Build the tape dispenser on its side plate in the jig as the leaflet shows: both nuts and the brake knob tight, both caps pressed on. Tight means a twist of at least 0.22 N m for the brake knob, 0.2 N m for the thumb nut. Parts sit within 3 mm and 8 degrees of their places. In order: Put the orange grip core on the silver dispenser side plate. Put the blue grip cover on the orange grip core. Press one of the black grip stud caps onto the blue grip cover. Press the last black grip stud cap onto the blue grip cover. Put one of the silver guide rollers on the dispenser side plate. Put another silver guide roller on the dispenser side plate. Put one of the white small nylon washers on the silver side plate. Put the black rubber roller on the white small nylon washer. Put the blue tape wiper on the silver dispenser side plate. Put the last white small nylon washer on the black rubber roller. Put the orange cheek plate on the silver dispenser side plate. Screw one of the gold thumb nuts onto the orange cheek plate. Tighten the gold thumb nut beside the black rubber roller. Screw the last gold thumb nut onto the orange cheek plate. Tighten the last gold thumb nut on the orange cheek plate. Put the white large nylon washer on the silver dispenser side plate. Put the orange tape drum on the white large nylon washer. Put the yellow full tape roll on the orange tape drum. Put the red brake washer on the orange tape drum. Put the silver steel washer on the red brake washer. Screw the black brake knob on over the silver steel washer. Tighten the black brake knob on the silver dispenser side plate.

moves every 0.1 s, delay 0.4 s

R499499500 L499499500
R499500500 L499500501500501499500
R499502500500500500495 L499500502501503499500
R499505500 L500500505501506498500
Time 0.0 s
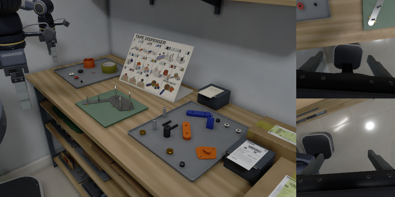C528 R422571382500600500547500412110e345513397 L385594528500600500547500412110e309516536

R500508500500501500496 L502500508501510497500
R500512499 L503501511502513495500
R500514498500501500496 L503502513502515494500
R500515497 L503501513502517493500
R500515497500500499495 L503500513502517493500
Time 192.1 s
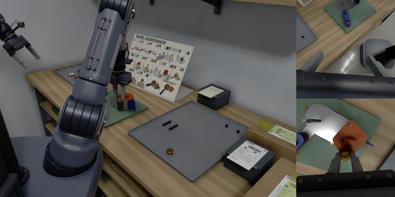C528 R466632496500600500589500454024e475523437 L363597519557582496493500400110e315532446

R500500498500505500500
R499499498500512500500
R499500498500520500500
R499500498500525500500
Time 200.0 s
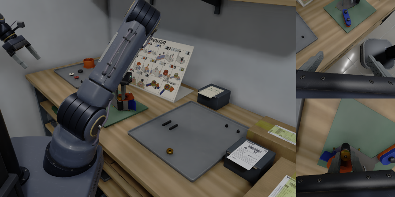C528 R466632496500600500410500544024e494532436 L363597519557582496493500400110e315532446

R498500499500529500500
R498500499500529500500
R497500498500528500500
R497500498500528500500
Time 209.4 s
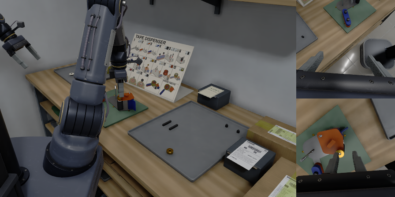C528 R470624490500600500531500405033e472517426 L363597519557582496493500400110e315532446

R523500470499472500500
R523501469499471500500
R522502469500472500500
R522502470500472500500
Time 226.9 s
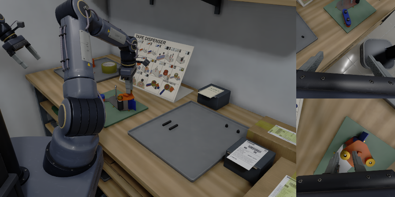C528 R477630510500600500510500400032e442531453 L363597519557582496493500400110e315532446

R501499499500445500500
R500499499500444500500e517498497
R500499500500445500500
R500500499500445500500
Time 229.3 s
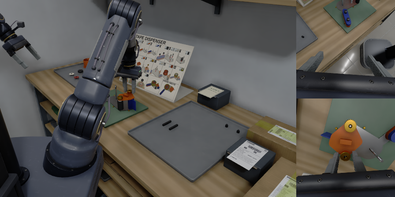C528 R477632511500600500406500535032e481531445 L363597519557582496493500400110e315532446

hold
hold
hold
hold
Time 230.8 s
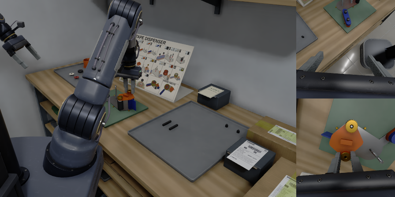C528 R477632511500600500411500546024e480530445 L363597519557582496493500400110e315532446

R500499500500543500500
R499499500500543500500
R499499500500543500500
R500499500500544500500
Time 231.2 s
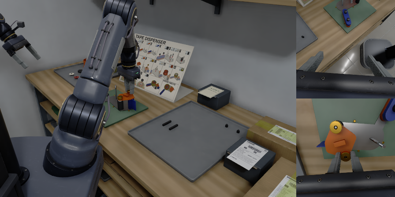C528 R477632511500600500451500587024e475529446 L363597519557582496493500400110e315532446

R500500499500542500500
R500500499500543500500
R500499500500544500500e484500505
R500499500500543500500e483501505
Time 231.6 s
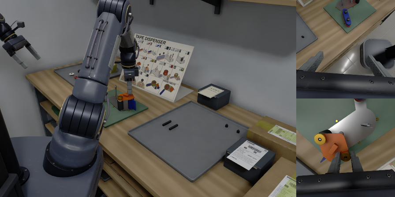C528 R477632511500600500511500599024e471528447 L363597519557582496493500400110e315532446

R500499500500544500500
R500499500500542500500
R500500500500542500500
R500500500500543500500
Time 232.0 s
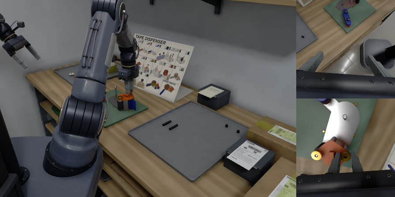C528 R477632511500600500561500579024e465527448 L363597519557582496493500400110e315532446

R500500500500544500500
R501500499500542500500
R501500499500543500500e484503505
R501500499500543500500e483504506
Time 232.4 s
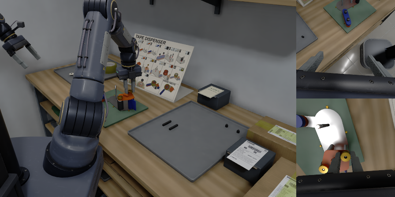C528 R477632511500600500596500529024e459528449 L363597519557582496493500400110e315532446

R501500499500543500500e483504506
R500499500500542500500e484504505
R500499499500542500500e484505505
R500500499500543500500
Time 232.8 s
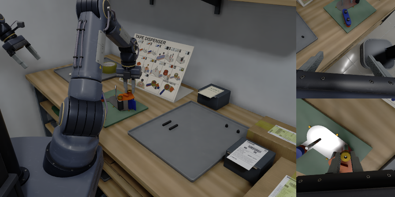C528 R477632511500600500591500459024e453529451 L363597519557582496493500400110e315532446

R501499499500543500500
R501499499500543500500
R500499499500543500500
R500500499500543500500
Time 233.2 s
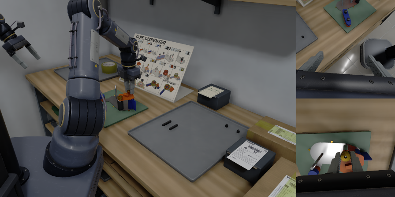C528 R477632511500600500551500414024e446530453 L363597519557582496493500400110e315532446

R500500499500543500500
R500500499500543499500e481511506
R500500499500544499500e480512506
R500500498500544500500e482512506
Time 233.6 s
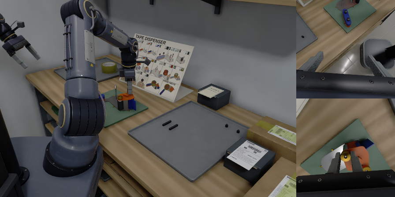C528 R477632511500600500491500400024e441533454 L363597519557582496493500400110e315532446

R500500498500543500500
R500500498500542500500
R500500499500534500500
R500500499500525500500
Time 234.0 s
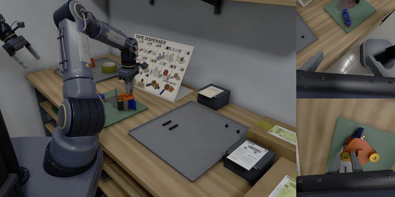C528 R477632511500600500434500424024e433537457 L363597519557582496493500400110e315532446

R500500499500514500500
hold
hold
R500500499500499500515
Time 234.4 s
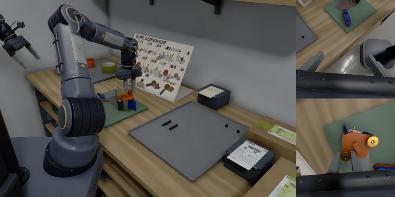C528 R477632510500600500406500465024e429540458 L363597519557582496493500400110e315532446

R500500499500499500508
hold
hold
hold
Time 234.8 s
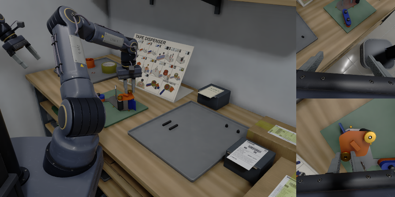C528 R477632510500600500405500469024e428540458 L363597519557582496493500400110e315532446

hold
R501498499
R501495499500496500500
R500492499500489500500
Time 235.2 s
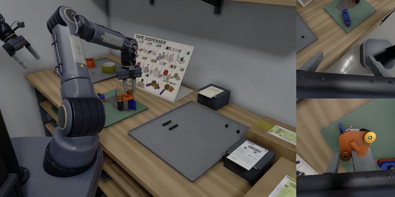C528 R476632510500600500405500469032e428540458 L363597519557582496493500400110e315532446

R499493499500476500500
R499497498500463500500
R501500498500452500500e514490496
R501500499500447500500e516490496
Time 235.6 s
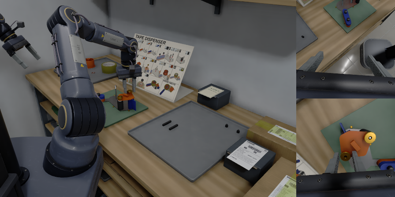C528 R476630510500600500409500459032e429539457 L363597519557582496493500400110e315532446

R501499500500445500500e518490495
R501499500500445500500e520490495
R500499499500445501500e521491495
R500499499500444501500e521492495
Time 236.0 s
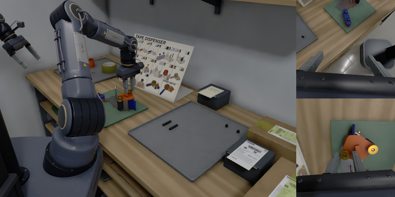C528 R476630510500600500457500410032e435534455 L363597519557582496493500400110e315532446

R500500498500444500500
R500500498500445500500
R500500499500445500500
R501499499500444500500
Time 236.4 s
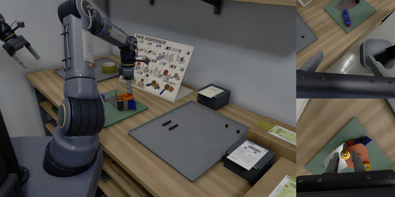C528 R477630510500600500526500403032e443530452 L363597519557582496493500400110e315532446

R501499500500445500500
R500499499500445500500
R500499500500445501500e516499498
R500499499500444501500
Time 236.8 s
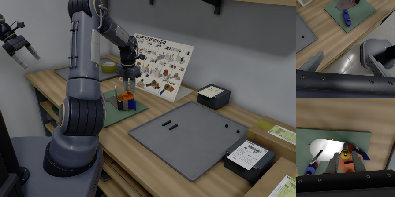C528 R477630510500600500587500451032e452528450 L363597519557582496493500400110e315532446

R500500499500444500500
R501500499500445500500
R501500500500445500500
R500500500500445500500
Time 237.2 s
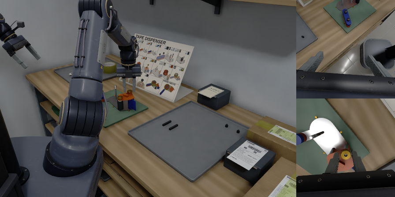C528 R476630511499600500596501529032e460527448 L363597519557582496493500400110e315532446

R499499499501445500500
R500498499501444500500
R500499498500444500500e512503498
R500499499500444500500
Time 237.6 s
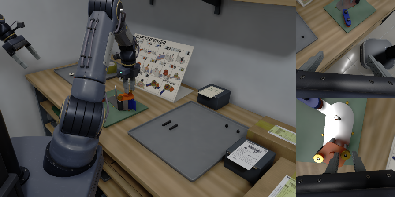C528 R477630511500600499546501589032e467527447 L363597519557582496493500400110e315532446

R500499499500444500500
R501499498500445500500
R500502498500448500500
R500504499500455500500
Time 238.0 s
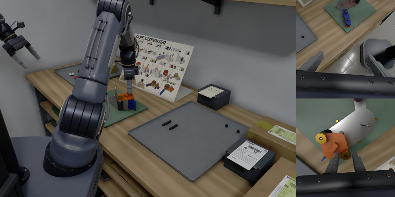C528 R476630511500600500468500595032e473528445 L363597519557582496493500400110e315532446

R500505499500468500500
R500503499500483500500
R500502499500493500500
R500500499500498500480
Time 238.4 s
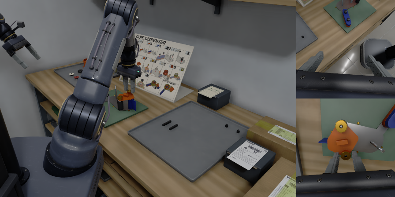C528 R477631510501600500413501549032e479530444 L363597519557582496493500400110e315532446

hold
hold
hold
hold
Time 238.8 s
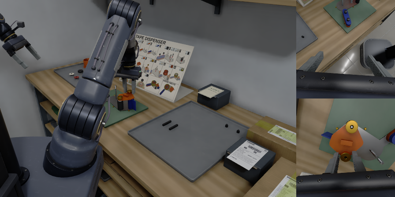C528 R477632510501600500406501534032e480530445 L363597519557582496493500400110e315532446

hold
R500499499501509500500
R500499499501519500500
R500499499500530500500
R499499500500537500500e488498504
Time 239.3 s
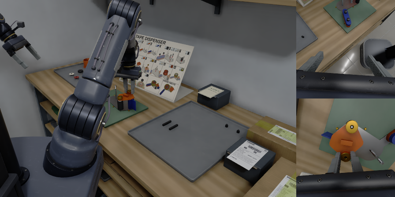C528 R477632510501600500406501535024e480530445 L363597519557582496493500400110e315532446

R499499500500542500500e486497505
R499499501500543500500e486498505
R499499500500544500500
R499499500500543500500
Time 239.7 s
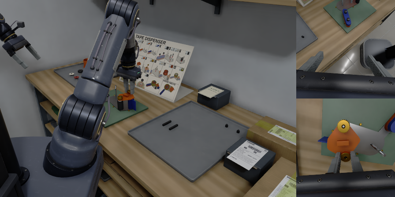C528 R476632510500600500426500567024e477529445 L363597519557582496493500400110e315532446

R499499500500544500500
R499499500500543500500
R499499500500543500500
R499499499500543500500
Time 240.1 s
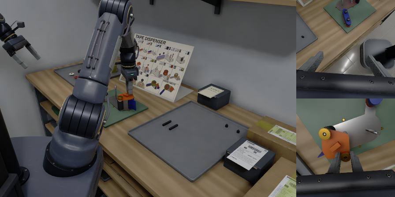C528 R476632511500600500487500599024e472528446 L363597519557582496493500400110e315532446

R499499499500544500500
R500499499500543500500e484500504
R500499500500544500500
R501499500500543500500
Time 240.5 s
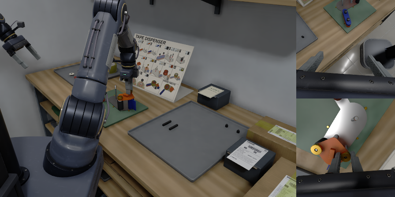C528 R476632511500600500547500588024e468528447 L363597519557582496493500400110e315532446

R501499500500543500500
R500499500500543500500
R500499499500543500500
R500499499500542500500
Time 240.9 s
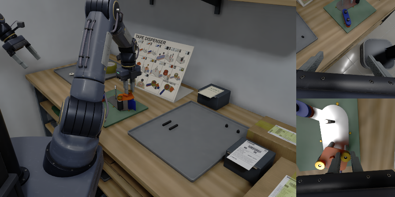C528 R476632511500600500590501544024e462528449 L363597519557582496493500400110e315532446

R500500499500543500500e482504506
R501500499500543500500
R501499499500543500500
R500499499500544500500
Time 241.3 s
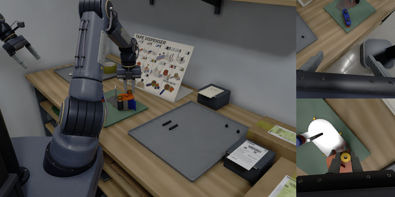C528 R477632511499600500600501490024e456528450 L363597519557582496493500400110e315532446

R501499499500544500500
R501500499500543500500
R501500499500543499500
R500500499500543499500e481508506
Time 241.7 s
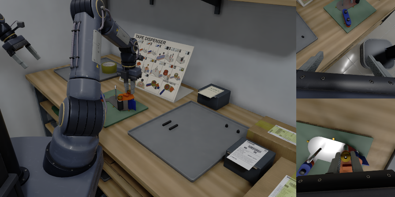C528 R477632511499600500570501428024e450529452 L363597519557582496493500400110e315532446

R500500498500543500500e481509507
R500500498500544500500
R500500498500543500500
R500500498500543500500
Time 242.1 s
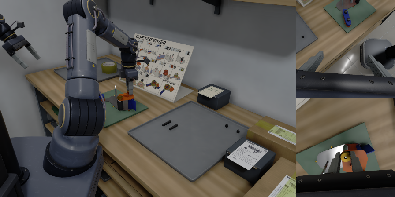C528 R477632511500600500523500403024e443531454 L363597519557582496493500400110e315532446

R500500499500543500500
R500500499500544500500
R500500499500543500500
R501500499500541500500e484514507
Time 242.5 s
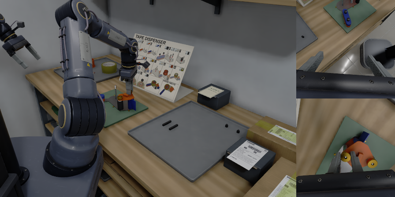C528 R477632510500600500461500408024e436535456 L363597519557582496493500400110e315532446

R501500499500534500500
R500500499500525500500
R500500499500514500500
hold
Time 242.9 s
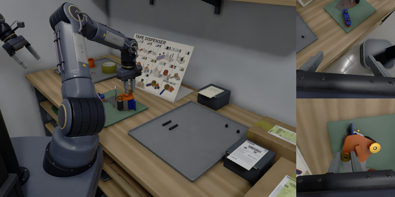C528 R477632510500600501415500448024e430539458 L363597519557582496493500400110e315532446

hold
R501500499500500500514
R501500499500500500509
hold
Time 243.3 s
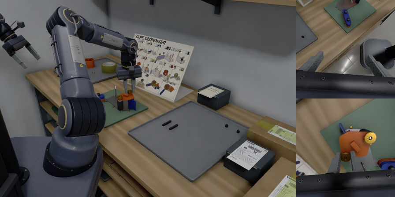C528 R477632510500600501405500469024e428541458 L363597519557582496493500400110e315532446

hold
R500498499500499500500
R500495499500495500500
R500492499500489500500
R500494500500476500500
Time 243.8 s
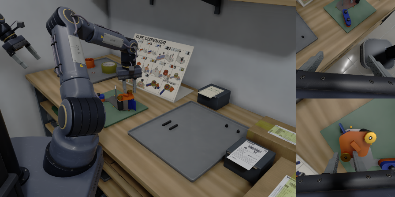C528 R477632510500600500405500469032e428541459 L363597519557582496493500400110e315532446

R500497500500463500500
R500499499500453500500
R500499498500447500500
R500499498500445500500e517490495
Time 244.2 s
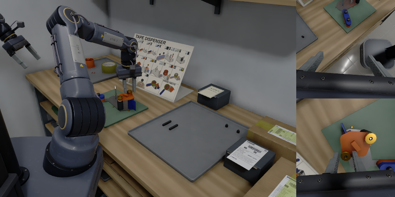C528 R477630510500600500409500458033e429539457 L363597519557582496493500400110e315532446

R500499499500445500500e517491495
R500499499500444500500e519492495
R500500499500444500500e521492496
R500500499500445500500e520494496
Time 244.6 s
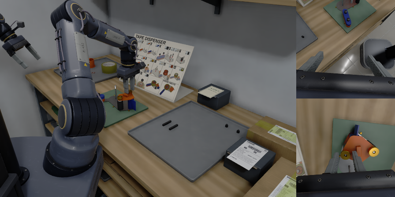C528 R477630510500600500456500410033e436534454 L363597519557582496493500400110e315532446

R501500500500444500500e521494496
R501500499500444500500e521495496
R501499498500445500500e520496496
R500499498500444500500
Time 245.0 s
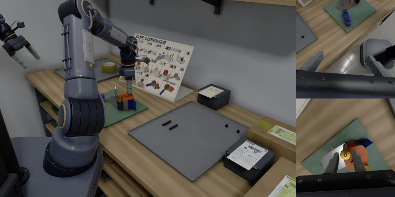C528 R476630510500600500534500406033e445530452 L363597519557582496493500400110e315532446

R500499499500446500500
R499499500500446500500
R500499500500444500500
R500499499500444500500
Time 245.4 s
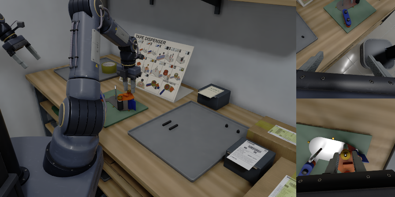C528 R477630510500600500592500461033e453528449 L363597519557582496493500400110e315532446

R500499499500444500500e516500498
R500499499500444500500e515501498
R501499499500444500500e515501498
R501499498500445500500
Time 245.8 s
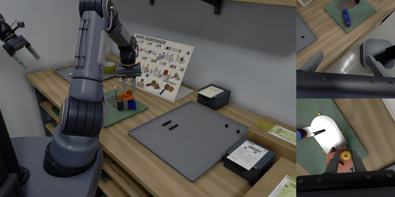C528 R476630511500600500593500537033e462527448 L363597519557582496493500400110e315532446

R500499498500444500500
R500499498500445500500
R500499499500445500500
R500499499500444500500
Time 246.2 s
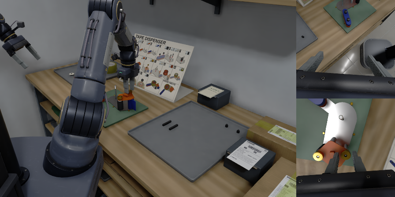C528 R477630511500600500527500596033e468527446 L363597519557582496493500400110e315532446

R499500500500445500500
R500502499500450500500
R500503499500455500500e508505501
R501504499500469501500e505504502
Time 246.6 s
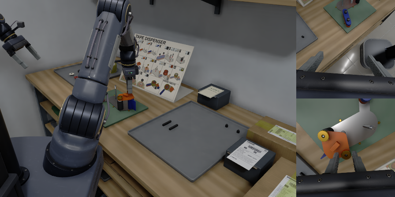C528 R476630510500600500459501591033e475528445 L363597519557582496493500400110e315532446

R500503500500482501500
R500502499500492500500
R500500499500498500479
hold
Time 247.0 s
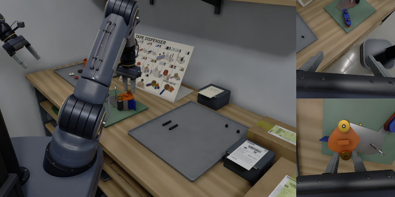C528 R476631510500600500409500540033e479530445 L363597519557582496493500400110e315532446

hold
hold
hold
hold
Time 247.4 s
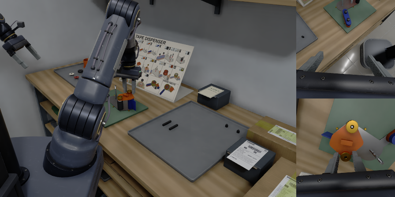C528 R476632510500600499406500534033e479530445 L363597519557582496493500400110e315532446

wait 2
R500500499501508500500
R500500500501518500500
R500500500500530500500
R500500500500539500500
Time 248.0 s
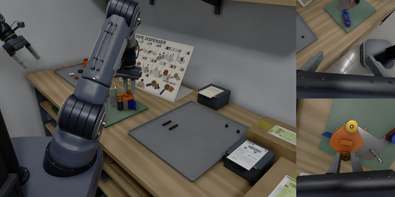C528 R476632510500600500406500534024e479530445 L363597519557582496493500400110e315532446

R500500500500542500500
R500500499500543500500
R500500499500543500500
R500500499500543500500
